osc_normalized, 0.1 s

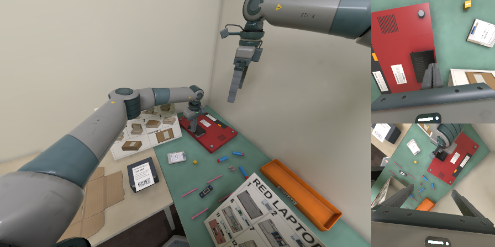R 639 -123 384, 0 -1 -100, 93 -37 0, 128. L 732 49 58, 0 0 -100, -72 69 0, 3. Base. Head 8 41. Camera 141 12 619, 75 11 -65, 15 -99 0

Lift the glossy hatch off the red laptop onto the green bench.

[0.000, 0.000, 0.000, 0.000, 0.000, 0.000, -1.00, -0.133, -0.043, 0.013, 0.000, 0.000, 0.010, 1.00, 0.000, 0.000, 0.000, 0.000, 0.000]
